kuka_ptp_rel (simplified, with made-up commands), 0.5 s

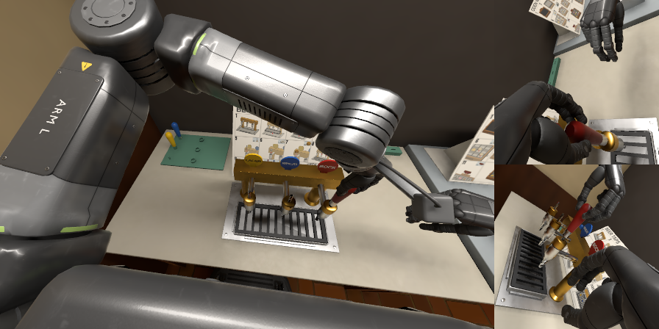R joints 107 114 -110 112 142 -72 -83, 252 -387 222, 14 38 -91, 31 86 40, 26, tips 15 26 124, 24 67 126, 7 68 126, -10 40 66, -21 39 60. L joints 113 -2 -93 109 78 -59 61, 279 -196 295, 1 2 -100, -50 87 1, 20, tips 15 -27 124, 24 -61 125, 7 -63 125, -11 -43 56, -22 -42 51. Torso joints 318. Base. Head 7 52. Camera 76 5 621, 60 8 -80, 12 -99 -1

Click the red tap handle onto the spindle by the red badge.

R: GRIP(26.4)
L: PTP_REL {A1 0.29, A2 0.05, A3 0.48, A4 -0.24, A5 0.64, A6 -0.27, A7 -0.42}
L: GRIP(5.3)
L: SET_thumb({thumb_x 0.0, thumb_y 6.3, thumb_z 3.5})
L: SET_index({index_x 0.1, index_y -2.5, index_z 1.2})
L: SET_middle({middle_x -0.2, middle_y -1.9, middle_z 0.7})
